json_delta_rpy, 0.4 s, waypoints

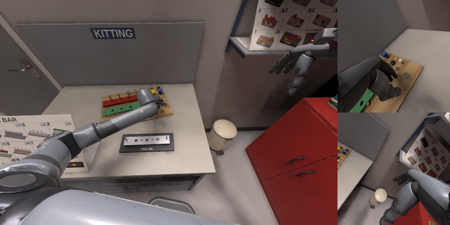R 521 -294 1266, 0 0 -100, 100 0 0, 96, tips 17 -13 122, 29 106 123, 6 107 125, -18 107 121. L 622 179 920, 0 -1 -100, -100 -6 0, 26, tips 17 -25 124, 25 -68 125, 6 -68 124, -13 -40 67. Base. Head 10 50. Camera 126 13 1500, 63 11 -77, 17 -98 0

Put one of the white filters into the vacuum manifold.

{"right": {"position": {"x": 0.1, "y": -0.2, "z": -0.1}}, "left": {"position": {"x": 39.2, "y": 120.4, "z": -2.6}, "rotation": {"roll": 0.4, "pitch": -0.2, "yaw": 18.3}, "thumb": {"thumb_x": -0.3, "thumb_y": -0.4, "thumb_z": 0.0}, "index": {"index_x": 0.0, "index_y": 0.3, "index_z": -0.8}, "middle": {"middle_x": 0.0, "middle_y": 0.4, "middle_z": -0.1}, "ring": {"ring_x": 0.0, "ring_y": 0.0, "ring_z": 0.3}}}
